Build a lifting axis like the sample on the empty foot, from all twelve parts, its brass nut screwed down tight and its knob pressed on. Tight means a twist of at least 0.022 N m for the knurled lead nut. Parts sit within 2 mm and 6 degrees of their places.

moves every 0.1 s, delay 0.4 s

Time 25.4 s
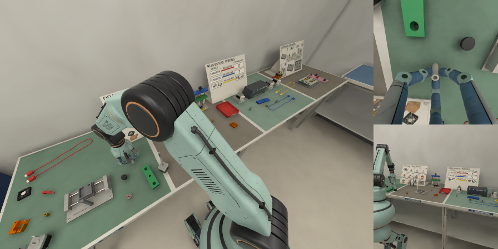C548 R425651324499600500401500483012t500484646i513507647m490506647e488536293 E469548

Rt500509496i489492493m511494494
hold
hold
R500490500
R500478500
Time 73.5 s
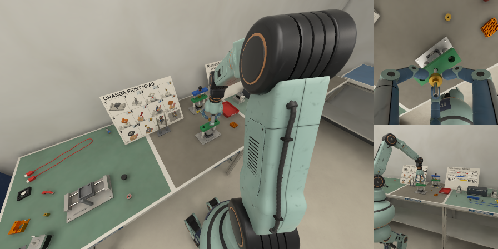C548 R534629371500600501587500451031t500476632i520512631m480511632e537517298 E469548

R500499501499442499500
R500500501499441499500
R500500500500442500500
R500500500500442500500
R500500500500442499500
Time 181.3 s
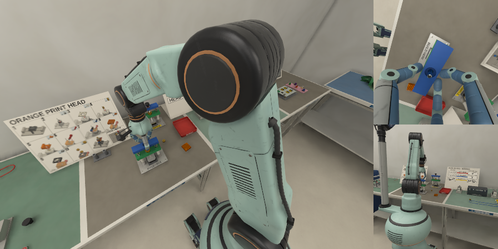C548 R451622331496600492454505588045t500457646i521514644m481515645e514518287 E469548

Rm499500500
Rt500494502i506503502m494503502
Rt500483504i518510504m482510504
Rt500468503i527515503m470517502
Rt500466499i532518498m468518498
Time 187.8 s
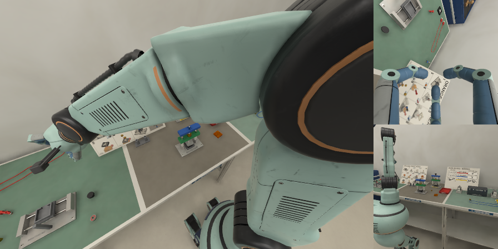C548 R402583303424562519458430558034t500475633i522512633m478513632e527509270 E469548

R486509484499497499500
R477516474498494497500
R473524465497493494500
R477537457495491487500
R485547453495490480500
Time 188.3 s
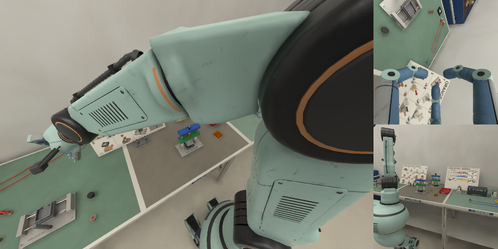C548 R400584301424562517457431558034t500475633i522512633m478513632e524510271 E469548

R497551455496490476500
R506549461497491473500
R514547468499492471500
R518546474501493471500
R520549480502493472500
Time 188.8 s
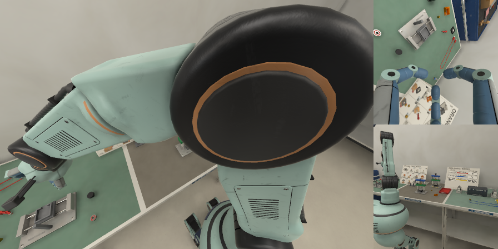C548 R390600282436576503437445555034t500475633i522512633m478513632e509515271 E469548

R518552485503494474500
R510549491503496482500
R503544495502497491500
R500533498501498497500
R499523499
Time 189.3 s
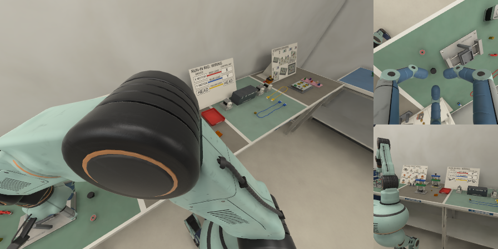C548 R399627266482598497412485544034t500475633i522512633m478512632e489526268 E469548

R499512500
R500504500
hold
hold
hold
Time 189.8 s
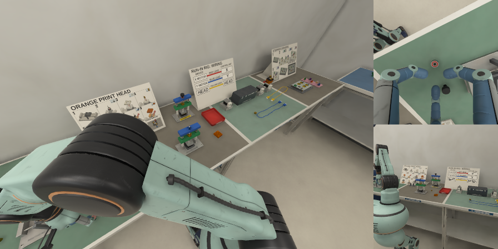C548 R402649263500600500408500539034t500475633i522512633m478512632e475538266 E469548

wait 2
R501508500
R502517500
R502526500501500499500
R501529500
R500525500500500500500
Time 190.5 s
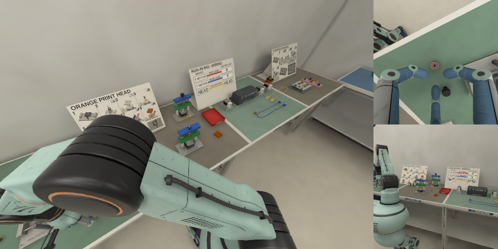C548 R402649263500600500408500539034t500475633i522512633m478512632e475538266 E469548

R500518500t500506500i496498500m504498500
R500510500
hold
Rt500502501i496498501m503498501
Rt500502501m503498501
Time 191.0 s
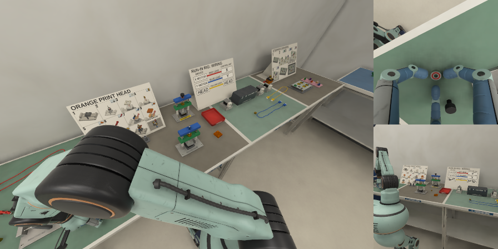C548 R403663263501600500408501539034t500475633i522512633m478512632e470545266 E469548

Ri497498501m503498501
Rt500503501i496498501m504498501
Rt500498500i500500501m500500501
Rt500501499i497498498m503498498
Rt500504497i493496495m507496495
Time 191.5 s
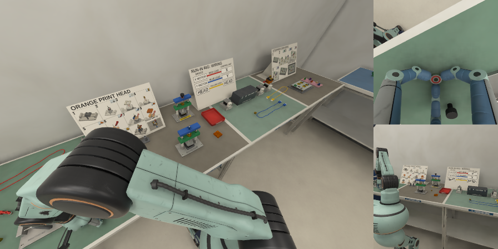C548 R403663263500600500408500540021t500482632i516509632m483510632e470545266 E469548

Rt500507497i490495494m510495494
Rt500506497m509495495
Ri492496496
R500501500
R500492500
R500479500
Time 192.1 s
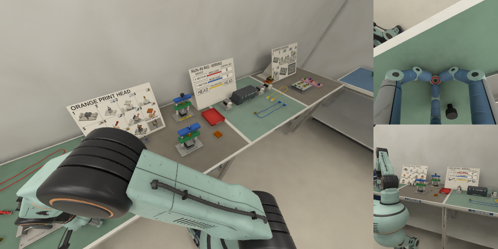C548 R403663263500600500408500539016t500483631i514508631m486508631e470545266 E469548

R501462501
R502452502
R505446504
R509444508
R515445513500501499500
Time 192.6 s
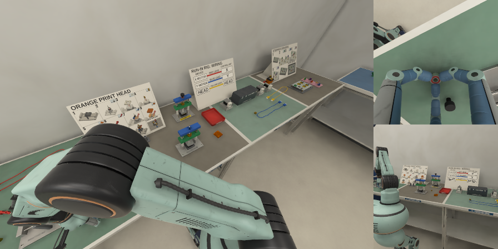C548 R403655263500600500408500540016t500483631i514508631m486508631e474540266 E469548

R521450518
R528456525i492495494
R533464529500501499500
R537471534
R541478536501501499500
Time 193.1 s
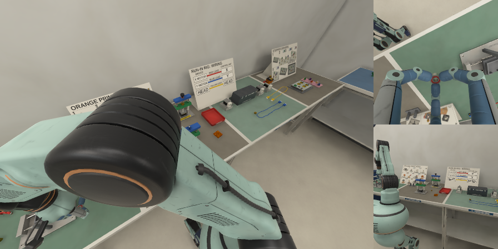C548 R408628267500600500408500540016t500483631i514508631m486508631e485529267 E469548

R543485538501502499500
R544490539
R544495540500501499500
R544499540500502499500
R544500540
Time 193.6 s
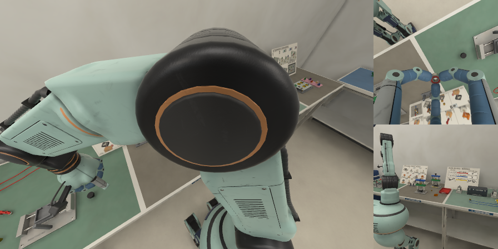C548 R430611287500600501409500542016t500483631i514507631m486508631e509515272 E469548

R544500540
R545500540501501499500
R544501540501502499500
R544501540
R545501540501501499500
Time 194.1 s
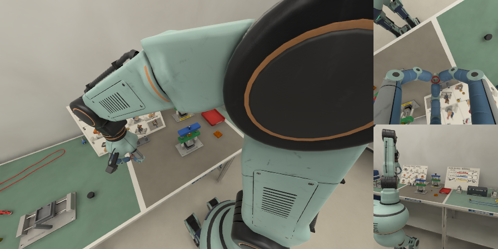C548 R451609306500600500410500544016t500483631i514507631m486508631e523511274 E469548

R544500540501502499500
R544500540
R544502540501501499500
R544503540501502499500
R541505537
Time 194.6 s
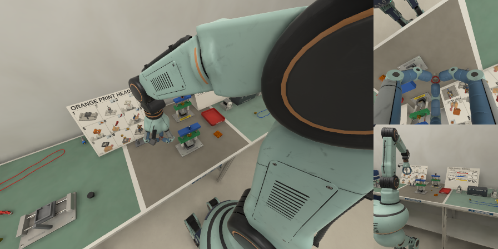C548 R475609327500600500411500546016t500483631i514507631m486508631e532509273 E469548

R535508532
R524511523500501499500
R515511514
R506507506
R502503502
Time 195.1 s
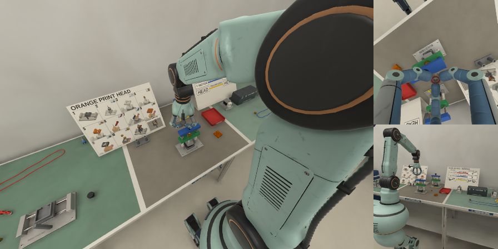C548 R498610348500600500413500549016t500483631i514507631m486508631e533509276 E469548

hold
R500500500501500500500
Rm507494494
hold
hold
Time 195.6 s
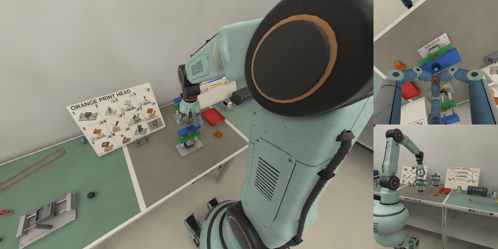C548 R504614353500600500413500549016t500483631i514507631m486508631e533511281 E469548

hold
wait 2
R500505497
R499509494
R499509495
R499507497
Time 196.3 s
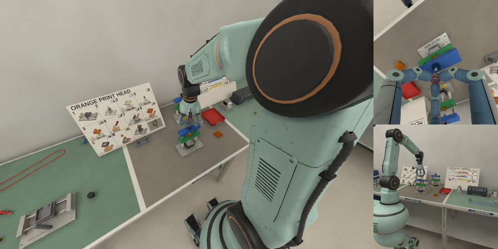C548 R504614353500600501413500549016t500483631i514507631m486507631e533510281 E469548

R500506499
R500504501
R500502502
R500502502
R500502501
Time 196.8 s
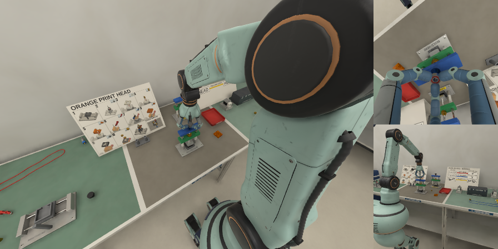C548 R503618351500600501413500549016t500483631i514507631m486507631e532511281 E469548

R500502500
R500502499
R500502499
Ri492496495m508496495
hold
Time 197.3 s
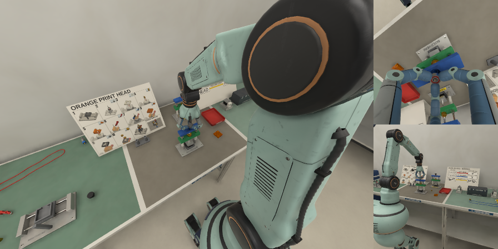C548 R503619351500600501413500549016t500483631i514507631m486507631e532511282 E469548

hold
R500504500
R500508500t500504498i494497496m506497496
R499506501t500501499i498499499m502499499
Rt500499500i501500500m499500500
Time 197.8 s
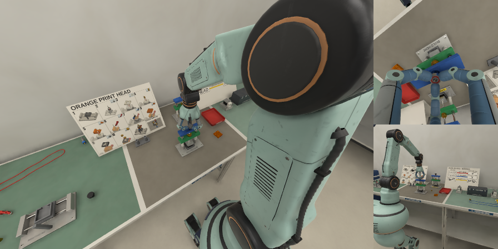C548 R503620351500600501413500549016t500483631i514507631m486507631e532511282 E469548

R500501500t500497500i503502500m497502500
Rt500497500
hold
hold
hold
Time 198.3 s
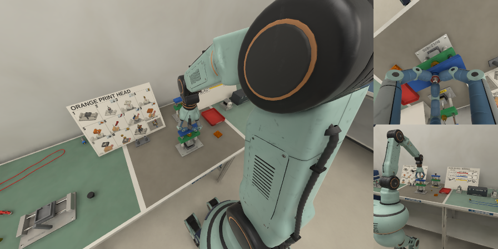C548 R503622351500600501413500549018t500482631i515507631m485508631e531512283 E469548

hold
hold
hold
hold
R500490500
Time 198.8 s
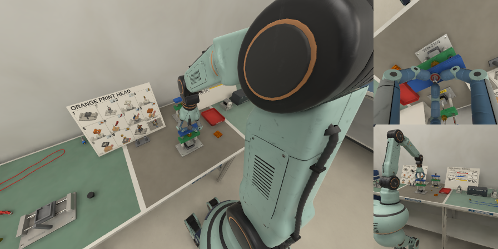C548 R503622351500600501413500549023t500480631i517509631m483509631e531512283 E469548

R498479499t500494500i505503500m495503500
R490474497501498500500t500492501i507505501m493505501
R479476495502495501500i507505501m493504501
R463482498507492504500m496503501
R448490503511491508500
R439494506514490511500
R434494508516490513500
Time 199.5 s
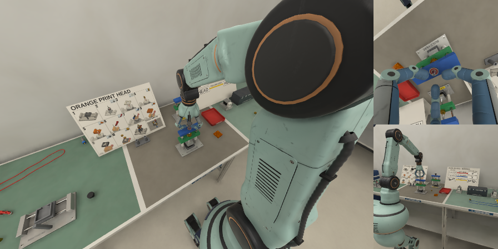C548 R501615351500600501412500548032t500475632i520511631m479511631e532510280 E469548

R431492508517490516500
R430489505516491518500m499500500
R431487501515491518500
R431485497514491518500
R431483490512490517500
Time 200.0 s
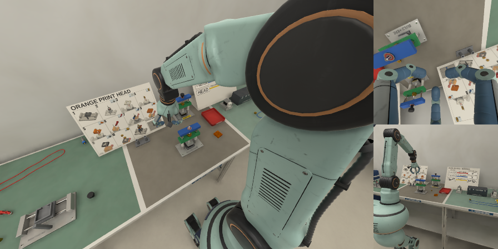C548 R470608353482595524407475528041t500471632i525514632m476514632e530510277 E469548

R433484484510489516500
R434488476507489514500
R436493468505489511500
R439499461503488507500
R441505455500487504500
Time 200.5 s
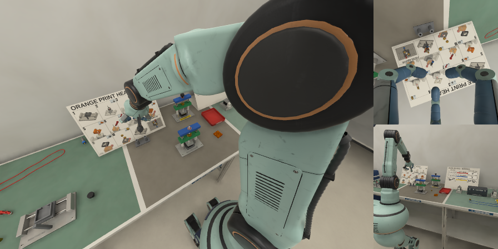C548 R431600352450577539417445503041t500471632i525514632m475514632e523512279 E469548

R445511452499487501500
R450515450498487497500
R461524447496487491500
R474533445494487485500
R487538447493487479500
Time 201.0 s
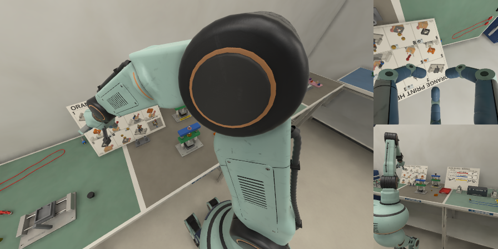C548 R398598333433568530426434483041t500471632i525514632m475514632e509517280 E469548

R497538452494488475500
R506535458495489474500
R512533463497489473500
R515535468498489472500
R513538473499490474500
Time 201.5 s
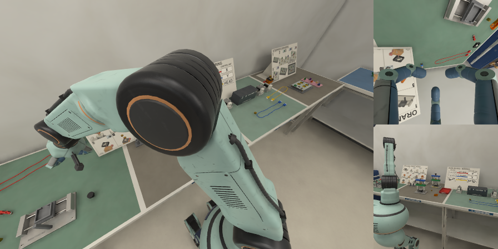C548 R384612307445583511419450471041t500471632i525514632m475514632e495524279 E469548

R507541480500492481500
R501540488501495489500
R499532494500497495500
R499522498
R500511500500500500500
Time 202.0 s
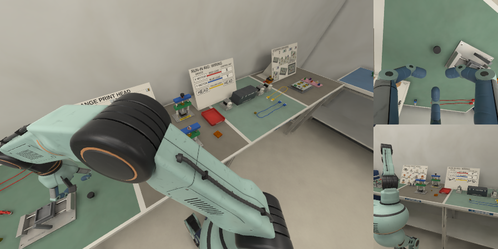C548 R391632287490600500411491456041t500471632i525514632m475514632e478538275 E469548

R500504501
hold
R500500500
hold
hold
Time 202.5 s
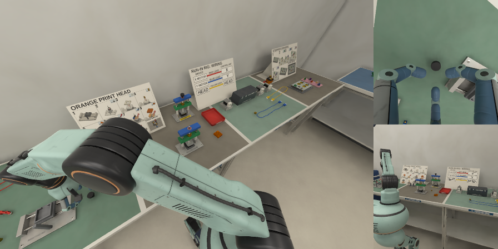C548 R391647283501600500413501451041t500471632i525514632m475514632e470548274 E469548

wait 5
R500507500
R501515500
R501523500
R500526500t500505500i496498500m504498500
R500522499
R500515500m504498500
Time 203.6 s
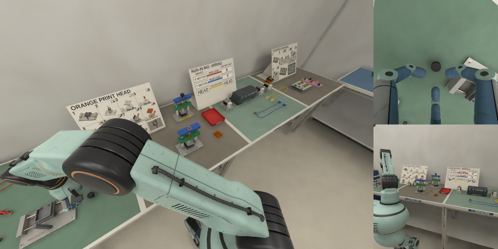C548 R391649283501600500413500451041t500471632i525514632m475514632e469548274 E469548

R500508500t500503500i496498500m504498500
Ri496498500m504498500
Rt500503500i496498500m504498500
Rt500503500i496498500m504498500
Rt500503500i496498500m504498500
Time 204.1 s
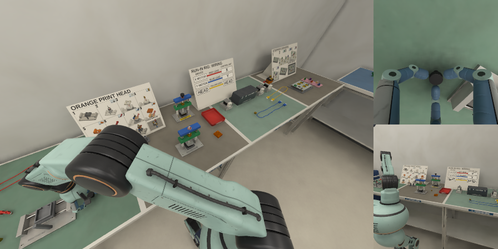C548 R392660283501600500413501451032t500476632i521512632m478512632e467553275 E469548

Rt500503500i496497500m504498500
Rt500501499i497498498m503498498
Rt500507495i490493492m511494492
Rt500513491i483490486m517490486
Rt500515490i481489484m519489484
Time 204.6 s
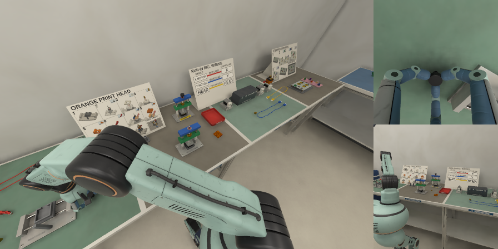C548 R391660283500600500413500451023t500480633i516510633m483510633e466553275 E469548

R500498500t500512493i484491489m515491489
R500490500t500509495i488493492m512493493
R500478500
R501463501
R503450502
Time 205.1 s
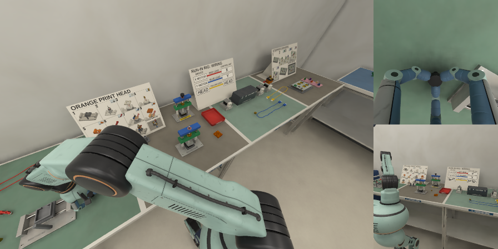C548 R392660283501600500413500451019t500481631i515509631m485508630e466553275 E469548

R507443504500501500500
R513442507500502499500t500511493i486491490m514492490
R521445512500503499500t500513492i484490488m516491488
R528449517500503500500t500514491i483489487m518490486
R536457522500504499500
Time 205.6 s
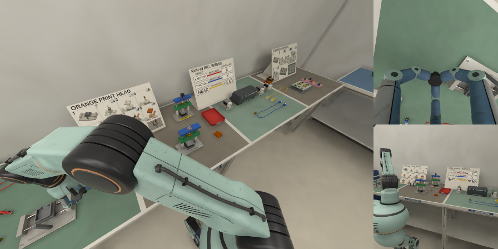C548 R392641284500600500413500451020t500481632i515509631m485508631e471546274 E469548

R542464526500506499500
R547474529500506499500
R550481531500506499500
R552489532500507499500
R552494532500507499500
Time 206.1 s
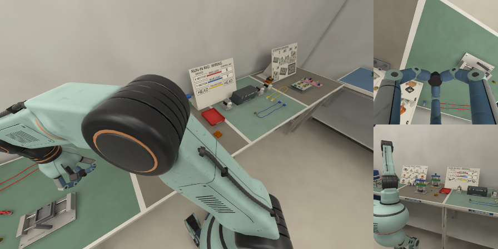C548 R407614292500600500410500457019t500481632i515509631m486508631e487529276 E469548

R552498532500507499500
R553500532500507499500
R553500533500507499500
R553500533501507499500
R553501533501507499500
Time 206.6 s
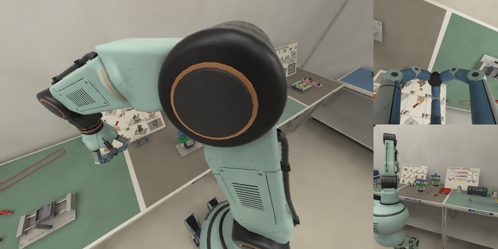C548 R434606309500600500405500468019t500481632i515509631m486508631e509516278 E469548

R552501532500507499500
R552501533500507499500
R553501533501506499500m516489487
R553501533501507499500
R553502533501507499500
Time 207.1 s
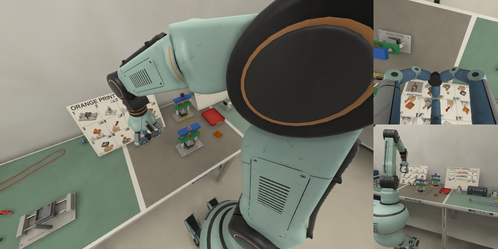C548 R463606327499600500402499481019t500481632i515509631m486509631e525511277 E469548

R549505531500506499500
R544508528500506499500
R531511520
R519513512501502499500
R508508505
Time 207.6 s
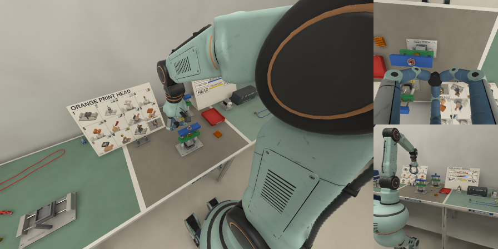C548 R491607344499600500400499494019t500481632i515508631m485508631e533509275 E469548

R502503502t500511493i487492492m513491491
Rt500510494i489493493m511492492
hold
hold
hold
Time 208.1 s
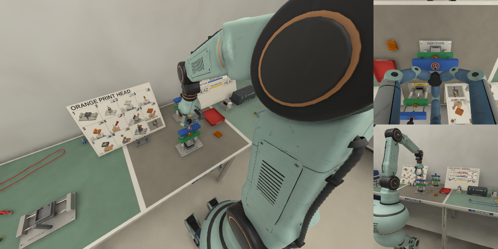C548 R503611352499600500400499499019t500481632i515508631m485508631e533510279 E469548

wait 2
R500504499500500498500
R501508498499500497500
R501509498499500497500
R500508498
R500506499
R500503501
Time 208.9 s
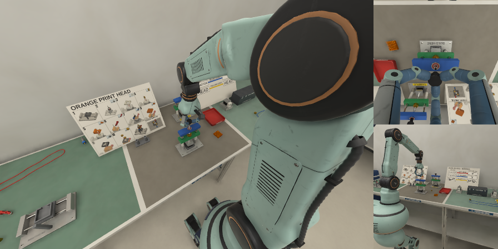C548 R503612352501600500400501499020t500481632i515509631m485508631e533510279 E469548

R500502502
hold
R500502500
R500502500
R500502500
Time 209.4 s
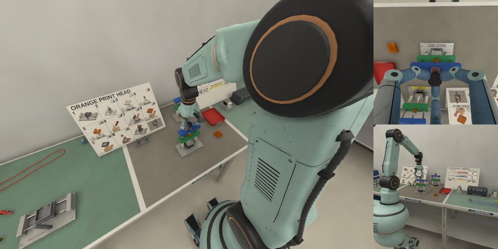C548 R503616351504600499400504499020t500481632i515509631m485508631e532511281 E469548

hold
hold
hold
R500503500
R500505500
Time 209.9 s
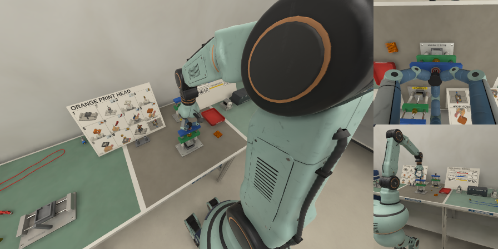C548 R503616351504600499400504499020t500481632i515509631m485508631e532511282 E469548

R500506500
R500506500
R500505500
R500506500t500512492i487491491m513490491
Rt500513491i485490489m514490489
Rt500515490i484489488m516489488
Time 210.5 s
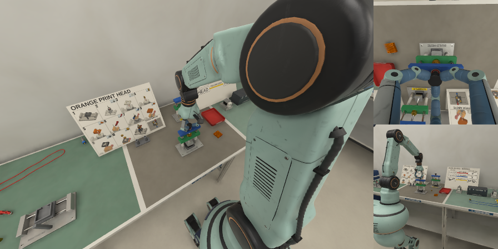C548 R503618351504600499400504499020t500481632i515509631m485508631e531511282 E469548

hold
Rt500514491
hold
R500502500
R500500500
R500499501
R500498501
R500498500t500511493i488492492m512491492
Rt500510493i489493493m510492493
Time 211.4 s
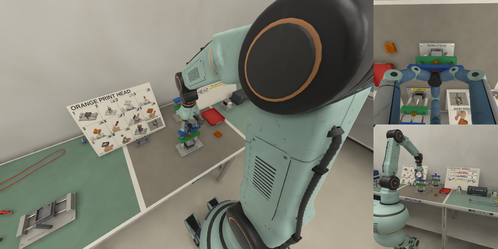C548 R503619351504600500400504499019t500481631i515508630m485508630e531511283 E469548

Rt500512492i487491491m512491491
Rt500514491i485490489m514490489
Rt500515490i484489487m516489487
R500500500
Rt500511493i487492491m513491491
R500501500t500504498i495497498m505497498
Rt500499500i501500500m499500500
Rt500497500i503501500m497501500
Rt500495500i504502500m496502500
Rt500492501i508505501m491505501
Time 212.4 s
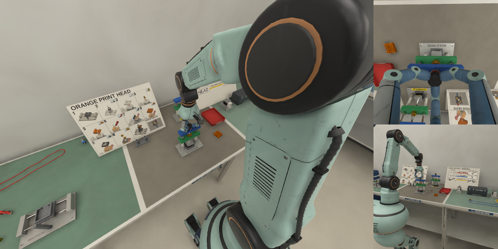C548 R503619351503600500400503499021t500479632i515509632m484508631e531511283 E469548

R500501500i509506501m492505501
Rt500497501i506504501m495504501
Ri502501500
R500498500t500501500
R500489500
R501480500
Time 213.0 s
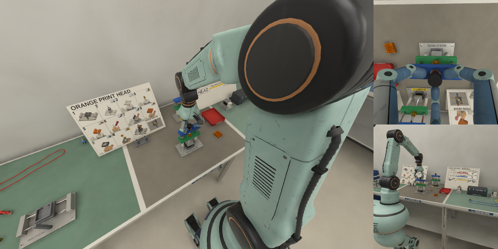C548 R503619351504600499400504499039t500471633i524514632m476513632e531511283 E469548

R502477500500501502500
R505478501501502504500t500496501i505503503m495503503
R513477507504504504500t500492505i508505507m491505507
R521476515509507503500t500491507
R528476529517510504500t500494505
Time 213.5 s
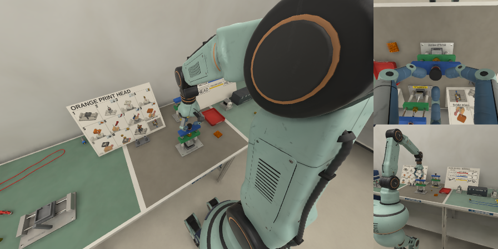C548 R503613351503600500400503499040t500472633i525514632m476514632e532511281 E469548

R534477542523511505500
R538475548527511504500t500496502
R541473549529511502500t500499500
R544469546529511500500t500500499
R548466541528511499500t500501499
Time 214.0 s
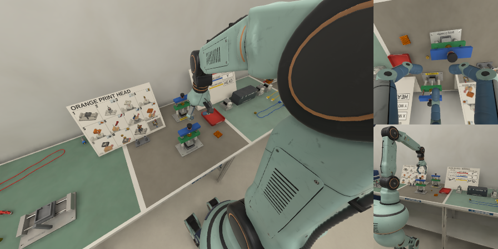C548 R513601361496598518401494511059t500463639i532519639m467519639e537508272 E469548

R552465534525511498500
R555465527523511497500
R553471517518511497500
R548480507511510497500
R538489502506507497500
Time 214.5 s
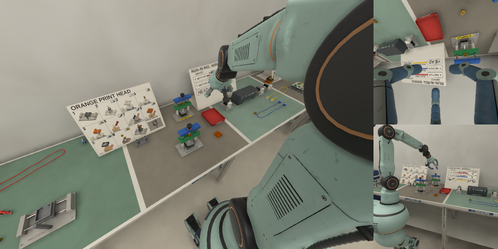C548 R538584387502577564405482524060t500462639i532519639m467519639e538507265 E469548

R526495499503505497500
R514499499
hold
R501500500500501500500
hold
